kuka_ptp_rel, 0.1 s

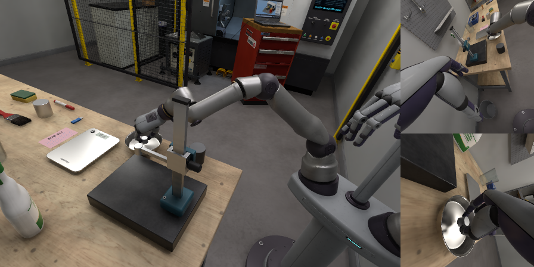R joints 24 37 73 -60 24 16, 625 -633 949, -1 -43 -90, 99 -15 6, 0, tips 17 34 137, 24 69 138, 6 31 79, -11 28 70. L joints -67 11 83 -30 74 36, 318 -43 1257, 0 0 -100, -86 51 0, 106, tips 17 12 136, 28 -115 137, 6 -116 138, -18 -116 134. Camera 870 30 1496, -51 -63 -59, -82 57 9

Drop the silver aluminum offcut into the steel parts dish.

R: PTP_REL {A1 0.07, A2 -0.12, A3 0.32, A4 -0.34, A5 -0.17, A6 0.35}
R: GRIP(0.0)
L: PTP_REL {A1 -0.05, A2 -0.05, A3 0.06, A4 -0.03, A5 0.01, A6 0.05}
